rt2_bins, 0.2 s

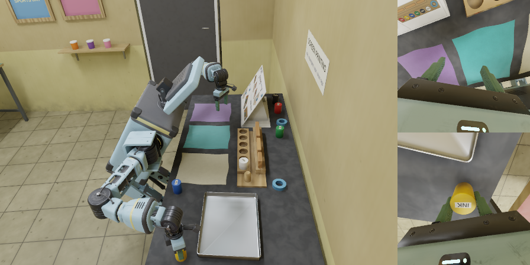R 281 -638 46, 0 0 -100, 42 -91 0, 48. L 414 294 181, 0 0 -100, -50 -87 0, 84. Base. Camera 530 -1290 1112, -14 80 -58, 99 12 -9

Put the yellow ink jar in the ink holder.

0 129 129 134 128 128 128 167 128 128 128 128 128 128 61 128 128 128
